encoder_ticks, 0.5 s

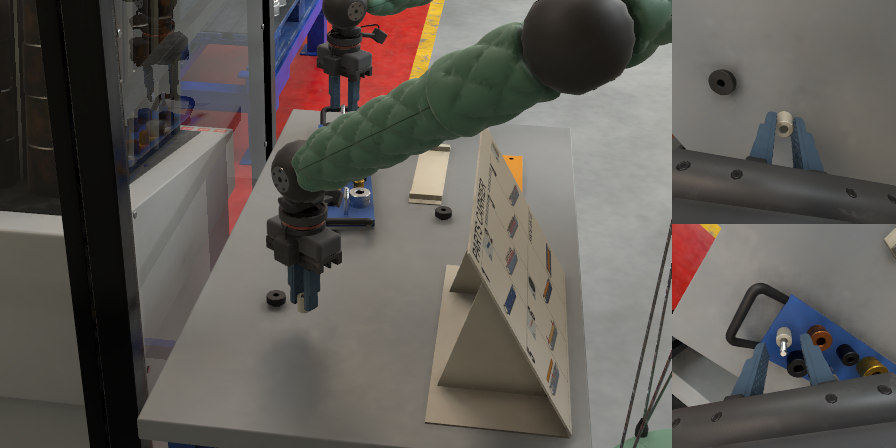R joints 46 44 -62 89 60 -84 -15, 798 -314 73, 0 0 -100, -80 60 0, 38. L joints 82 51 -118 89 -96 55 -86, 775 402 56, 0 0 -100, -80 61 0, 19. Torso joints 899. Base. Camera 564 1797 939, 10 -87 -47, -99 -12 1
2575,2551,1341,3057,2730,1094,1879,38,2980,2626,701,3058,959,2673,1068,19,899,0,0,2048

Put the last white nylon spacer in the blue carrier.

2617,2590,1340,3193,2775,1015,1881,66,3043,2604,709,3146,959,2737,1164,11,897,0,0,2048
